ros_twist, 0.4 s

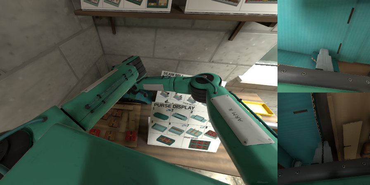R 567 236 907, 2 34 -94, -99 -11 -6, 2. L 685 379 885, 0 0 -100, -14 99 0, 0. Base. Head 17 49. Camera 131 24 1535, 63 19 -75, 29 -96 0

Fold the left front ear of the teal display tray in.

right_twist: {linear: {x: 0.000, y: 0.000, z: 0.000}, angular: {x: 0.00, y: 0.00, z: 0.00}}
right_gripper: {position: 0.000}
left_twist: {linear: {x: -0.068, y: 0.044, z: 0.062}, angular: {x: 0.06, y: 0.02, z: 0.00}}
left_gripper: {position: 0.000}
cmd_vel: {linear: {x: 0.000, y: 0.000}, angular: {z: 0.000}}
head: {pan: 0.00, tilt: 0.00}
